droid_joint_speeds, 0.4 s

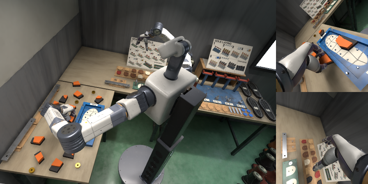R joints 72 62 -43 112 -112 95 -141, 538 -317 377, 0 0 -100, 100 0 0, 96, tips 15 -12 123, 21 106 124, 4 106 125, -13 107 122, -28 104 102. L joints 50 86 -73 94 131 -53 -84, 432 427 105, 4 -6 -100, -37 93 -7, 29, tips 15 -25 124, 23 -69 125, 6 -69 125, -10 -43 56, -22 -42 51. Torso joints 759. Camera -276 712 1066, 43 -59 -68, -70 -70 16

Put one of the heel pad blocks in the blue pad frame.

[0.00, 0.00, 0.00, 0.00, 0.00, 0.00, 0.00, 0.00, 0.000, 0.000, 0.000, 0.000, 0.000, 0.000, 0.000, 0.000, 0.000, 0.000, 0.000, 0.000, 0.000, 0.000, 0.000, 0.00, -0.08, 0.05, -0.04, -0.05, -0.49, -0.48, 0.86, 0.000, 0.000, 0.000, 0.000, 0.000, 0.000, 0.000, 0.000, 0.000, 0.000, 0.000, 0.000, 0.000, 0.000, 0.000, 0.000]
